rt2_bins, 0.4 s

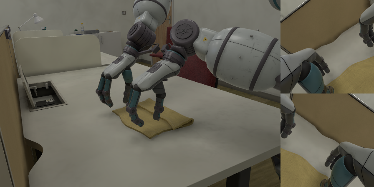R 823 -327 53, 4 0 -100, 100 5 4, 43, tips 22 27 154, 30 89 155, 6 90 155. L 812 -125 59, 5 0 -100, -100 -5 -5, 43, tips 21 -26 153, 30 -90 155, 6 -90 154. Camera 1118 439 339, -43 -85 -31, -88 47 -4

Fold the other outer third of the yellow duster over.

0 126 127 120 128 127 128 164 128 128 128 128 128 128 128 128 128 127 127 119 128 128 128 162 128 128 128 128 128 128 128 128 128
